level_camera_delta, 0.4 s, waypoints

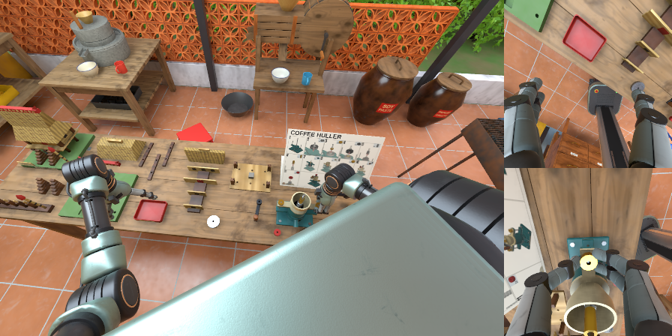R 281 783 315, 0 100 0, -9 0 -100, 15, tips 0 -17 145, 12 14 145, -12 16 145. L -428 669 268, 0 100 0, 90 0 44, 126, tips 0 75 145, 12 -74 147, -12 -74 147. Base. Head -26 57. Camera 1680, 0 84 54, 100 0 0

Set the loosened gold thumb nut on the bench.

R501479499500500500485t500514494i500493497m500492497 L500500499 B500500500
